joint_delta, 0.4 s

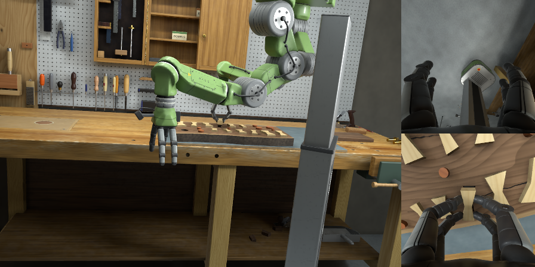R joints 27 -31 82 47 41 -121 -5, 413 -368 958, 0 -1 -100, 94 33 -1, 14, tips 19 -15 146, 18 16 146, -18 16 146, -18 -17 146. L joints 51 -29 73 63 51 -136 131, 311 479 983, -1 0 -100, 65 -76 0, 126, tips 18 74 147, 18 -74 147, -18 -74 147, -18 74 147. Torso joints 839. Base. Camera -214 1524 1315, 35 -91 -22, -92 -38 8

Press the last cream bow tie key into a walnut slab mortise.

R498514476494487523489486t500507497i500489496m500487495r500512495 L500500500499500500500500 B500500500
